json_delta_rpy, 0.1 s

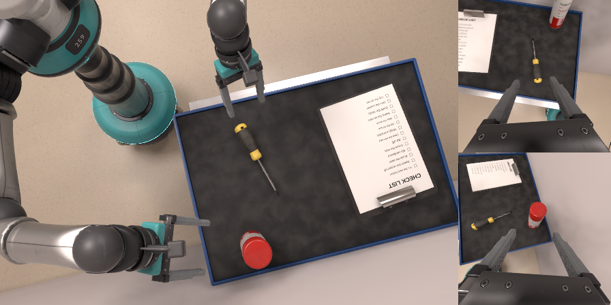R 561 -233 271, 56 21 -80, 44 -89 8, 80. L 484 70 179, 40 -30 -86, -51 -86 6, 65. Camera 548 -114 1005, -5 9 -100, 85 52 0

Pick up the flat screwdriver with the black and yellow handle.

{"right": {"position": {"x": 20.6, "y": 5.9, "z": -7.3}, "rotation": {"roll": 0.3, "pitch": 1.2, "yaw": -2.2}}, "left": {"position": {"x": 7.0, "y": -7.6, "z": -16.5}, "rotation": {"roll": 2.0, "pitch": 1.0, "yaw": 0.2}, "grip": 0.75}}
